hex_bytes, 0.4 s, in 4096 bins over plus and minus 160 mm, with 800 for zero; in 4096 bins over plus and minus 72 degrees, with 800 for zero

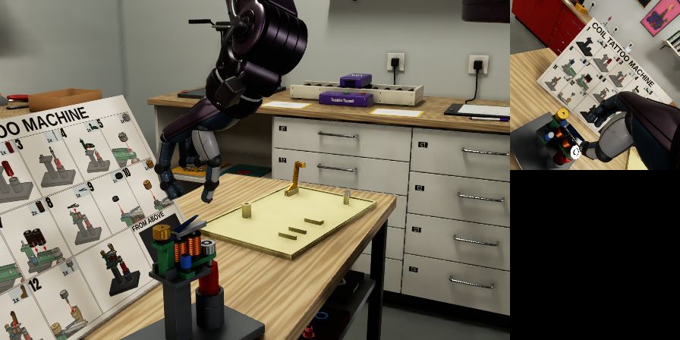R -77 204 640, 0 100 0, -90 0 43, 30, tips 13 18 104, 19 60 105, 5 61 105, -8 34 55, -18 33 50. Base. Camera 402, 0 27 96, 100 0 0

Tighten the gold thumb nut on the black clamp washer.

8258077297FD7FF644A15800800800800800800800800800800800800800800800800800800
